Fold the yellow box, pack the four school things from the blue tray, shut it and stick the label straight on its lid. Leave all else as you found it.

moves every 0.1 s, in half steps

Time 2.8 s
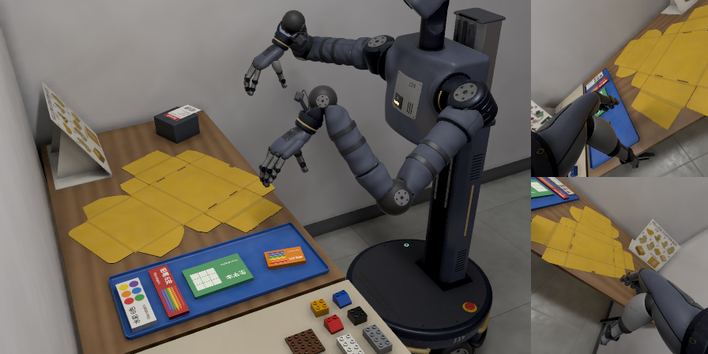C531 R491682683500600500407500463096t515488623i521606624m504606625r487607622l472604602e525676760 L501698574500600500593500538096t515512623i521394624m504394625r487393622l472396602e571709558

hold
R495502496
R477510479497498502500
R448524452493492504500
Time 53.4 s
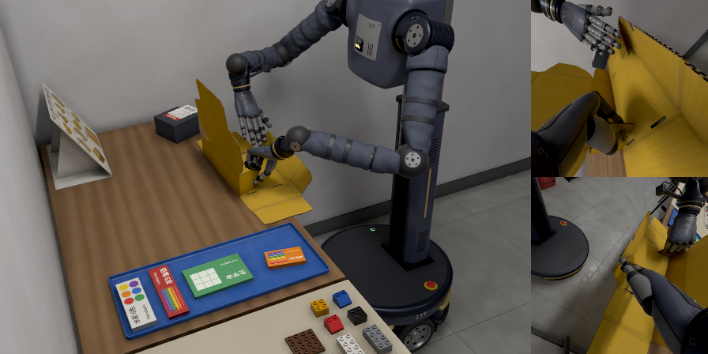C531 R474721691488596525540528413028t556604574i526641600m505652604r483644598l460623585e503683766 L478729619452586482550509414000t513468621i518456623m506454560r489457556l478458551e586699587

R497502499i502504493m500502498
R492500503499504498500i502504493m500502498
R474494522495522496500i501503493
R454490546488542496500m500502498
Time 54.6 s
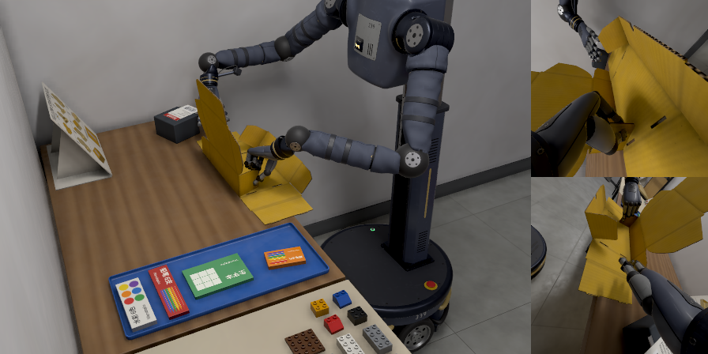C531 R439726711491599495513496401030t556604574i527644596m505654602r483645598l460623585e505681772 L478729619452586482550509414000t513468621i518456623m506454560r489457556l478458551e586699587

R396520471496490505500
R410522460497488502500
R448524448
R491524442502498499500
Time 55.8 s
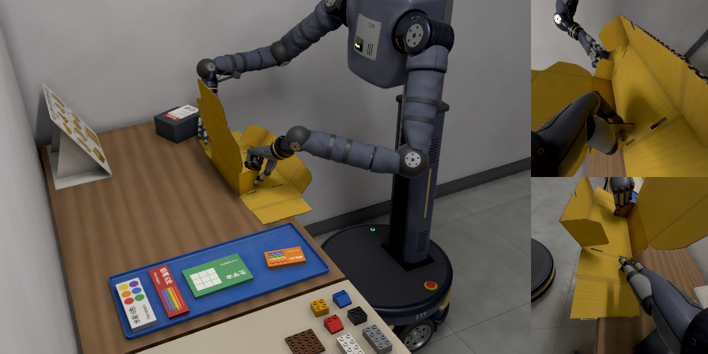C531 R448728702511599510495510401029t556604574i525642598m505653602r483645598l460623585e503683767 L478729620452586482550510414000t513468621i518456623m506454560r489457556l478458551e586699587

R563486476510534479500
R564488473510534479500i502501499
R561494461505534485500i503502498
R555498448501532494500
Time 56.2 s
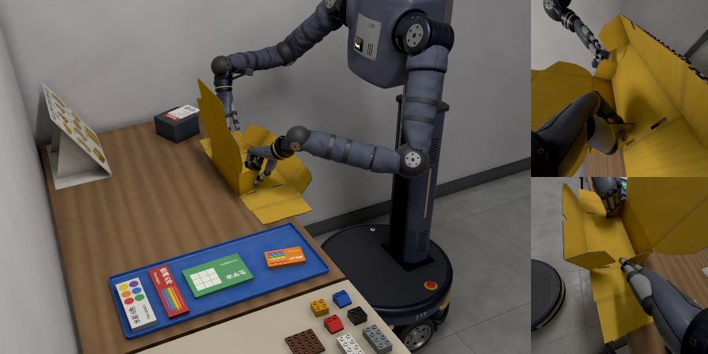C531 R462725697526596510470518406028t556604574i522641600m505653602r483645598l460623585e508685771 L478729620452586482550509414000t513468621i518456623m506454560r489457556l478458551e586699587

R553506435500528500500i506502497
R548508427499526503500i508503496
R538508421499526506500i510503496
R524510416500526507500i510504495
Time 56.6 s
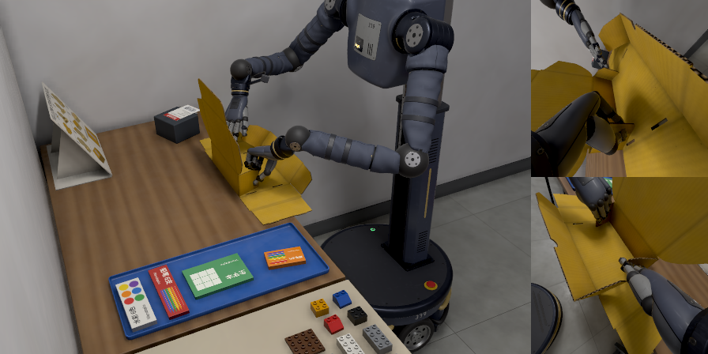C531 R473726683525597503448516416027t556604574i526640601m503652603r483645598l460623585e514691768 L478729620452586482550510414000t513468621i518456623m506454560r489457556l478458551e586699587

R503510420502530511500i503504495m502501498
R493508426503530512500i499503496
R493506452504520510500i498503496m501502498
R494504480500506504500m501502498
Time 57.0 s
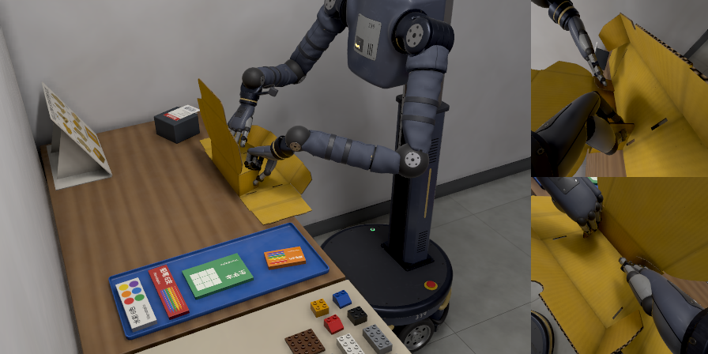C531 R474727669518598500431513428028t556604574i527641600m505653602r483645598l460623585e515697756 L478729620452586482550510414000t513468621i518456623m506454560r489457556l478458551e586699587

hold
hold
Rm501503497
Rm500503497
R495502496500502500500m500503496
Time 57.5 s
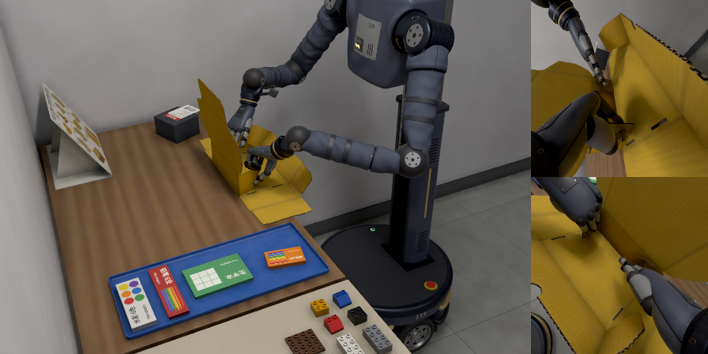C531 R473727669518598500431512428028t556604574i527641600m505652603r483645598l460623585e515697756 L478729620452586482550510414000t513468621i518456623m506454560r489457556l478458551e586699587

R495502492501506502500m500503496
R494502487501508502500
R494504487501508502500m498504495
R492504488501508502500m498505494
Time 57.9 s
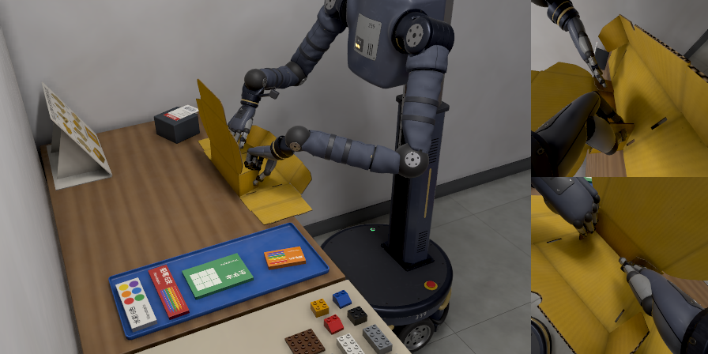C531 R473727667516599499428511432027t556604574i527641600m506651604r483645598l460623585e515698754 L478729619452586482550510414000t513468621i518456623m506454560r489457556l478458551e586699587

R491504489
R489504490501504502500
Rm497505494
hold
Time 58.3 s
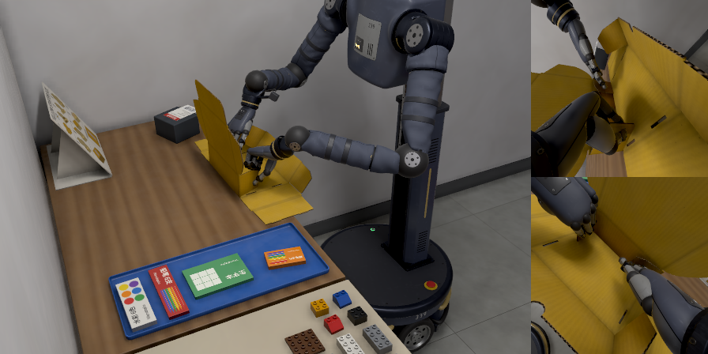C531 R473728666515599499426511434028t556604574i527641600m506652603r483645598l460623585e515699752 L478729619452586482550509414000t513468621i518456623m506454560r489457556l478458551e586699587

hold
R499498546499476491500
R498496594496452483500m496505494
R483496618495448482500m498503497e489446597
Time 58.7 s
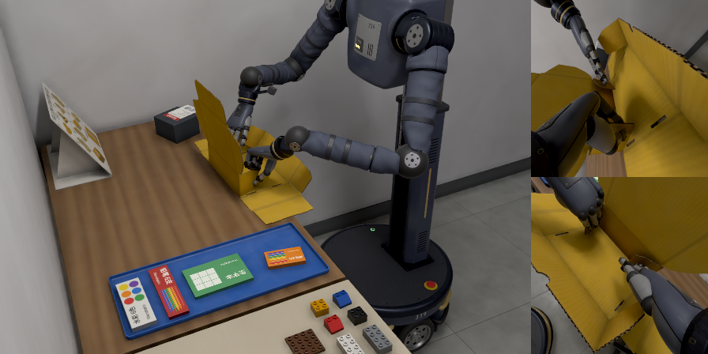C531 R473727675520598502439514422030t556604574i527641600m503656598r483645598l460623585e514694762 L478729619452586482550510414000t513468621i518456623m506454560r489457556l478458551e586699587

R464498618496452483500m500499501e489448576
R443510608492464491500m502497504
R433524595484480501500m502496505
R463534588475498516500e551478569
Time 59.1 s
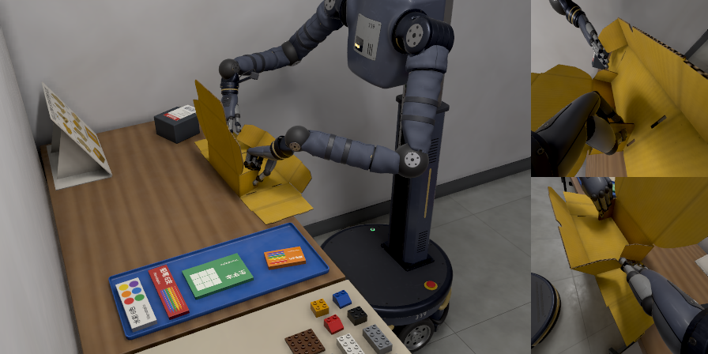C531 R462729699525597501463511408029t556604574i527642600m504655601r483645598l460623585e513685776 L478729619452586482550510414000t513468621i518456623m506454560r489457556l478458551e586699587

R501536580466514529500e596480591
R526534571465520534500
R534534561467522533500
R541536552468524535500
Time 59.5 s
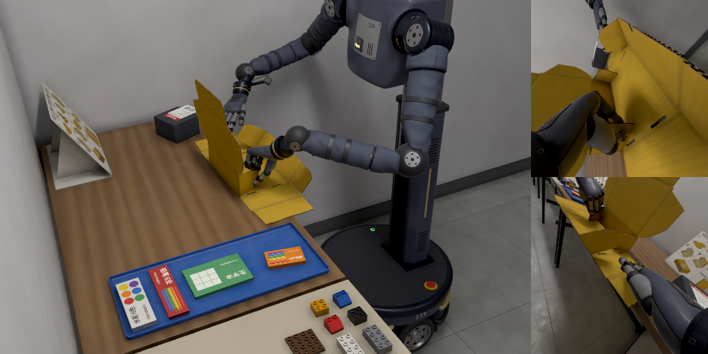C531 R465736714501596474453477415029t556604574i527642600m504653602r483645598l460623585e536682792 L478729619452586481550509414000t513468621i518456623m506454560r489457556l478458551e586699587

R551542546469528537500
R557546544470532538500
R557548542472532537500
R552544533474528533500
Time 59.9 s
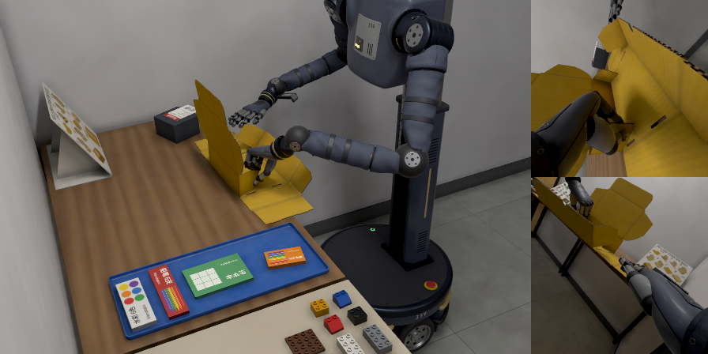C531 R475744724468584456447445435029t556604574i527642600m504653602r483645598l460623585e573693782 L478729619452586481550509414000t513468621i518456623m506454560r489457556l478458551e586699587

R531526516485516521500
R510510501495506508500
hold
hold
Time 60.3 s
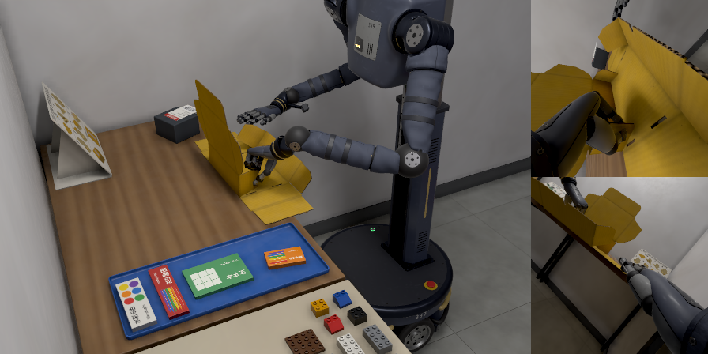C531 R479747726456577453448436443029t556604574i527642600m504653602r483645598l460623585e582698770 L478729619452586481550509414000t513468621i518456623m506454560r489457556l478458551e586699587

hold
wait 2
R498500497
hold
hold
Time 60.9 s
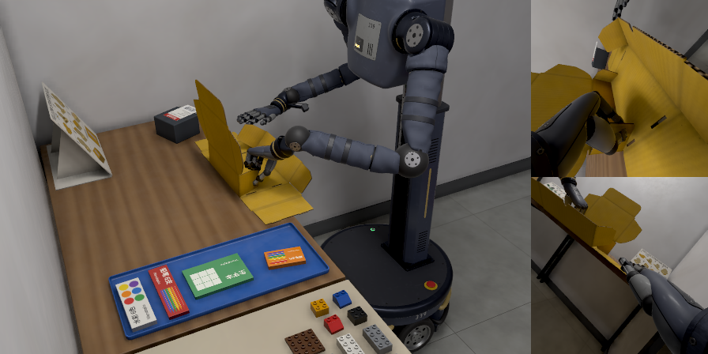C531 R479747726456577453448436443029t556604574i527642600m504653602r483645598l460623585e582698770 L478729619452586481550509414000t513468621i518456623m506454560r489457556l478458551e586699587

R498506497
R495530496
R491556496500498500500
R487566494
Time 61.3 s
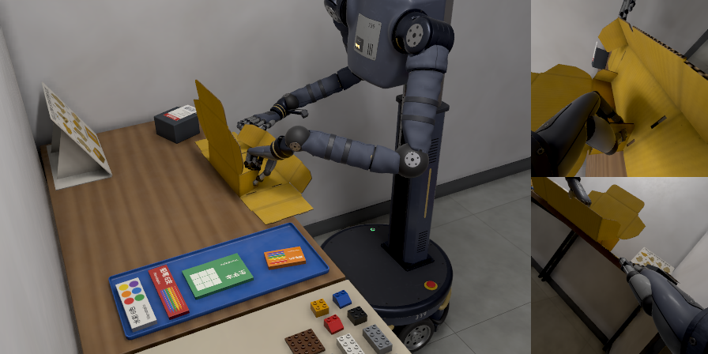C531 R478754725457576452449436443029t556604574i527642600m504653602r483645598l460623585e580700767 L478729619452586481550509414000t513468621i518456623m506454560r489457556l478458551e586699587

R482562490
R468540483
R452508476
R454470484504496495500
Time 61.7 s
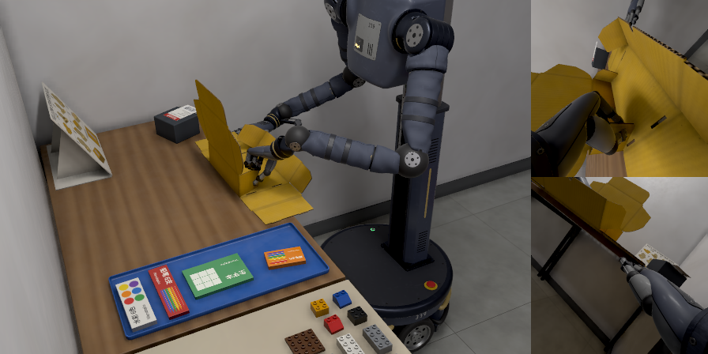C531 R471760721457577452449436443029t556604574i527642600m504653602r483645598l460623585e572705762 L478729619452586481550509414000t513468621i518456623m506454560r489457556l478458551e586699587

R466440491506492494500e477478560
R471426488507488493500
R468422480511484491500
R467422471512482492500
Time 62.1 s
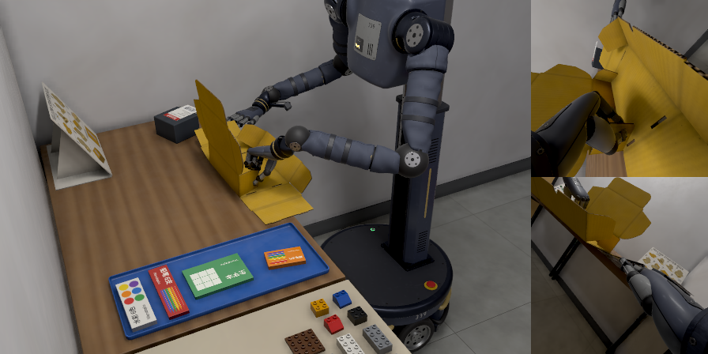C531 R465744719466582454452443433028t556604574i526641600m504653602r483645598l460623585e564699777 L478729619452586481550509414000t513468621i518456623m506454560r489457556l478458551e586699587

R470422464512480492500i500502497
R479424456511480491500i500503496
R487430449511482491500i501504495
R491440437508482495500i501504494
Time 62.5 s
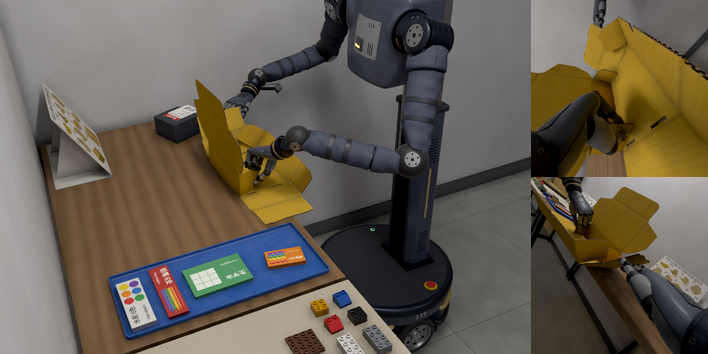C531 R462728709478588458459452422028t556604574i526641601m504653602r483645598l460623585e548689789 L478729619452586481550509414000t513468621i518456623m506454560r489457556l478458551e586699587

R492448429507482496500i502504493
R493458422507482496500t499500500i502504493
R494468423507484496500i502504493
R497484450505490497500i502504493
